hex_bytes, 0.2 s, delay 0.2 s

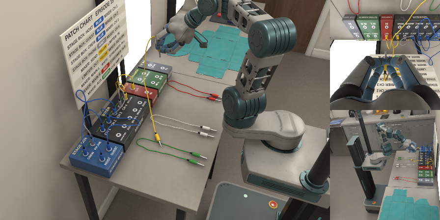R 2 610 1006, -59 77 23, -76 -45 -47, 8, tips 0 -8 158, 11 0 158, 0 20 157, -17 0 156. Base. Camera 1758, 1 68 73, 100 -2 0

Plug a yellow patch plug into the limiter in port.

7F57E88B27E77C37E8FFF800800800800800800800800800800800800800800800
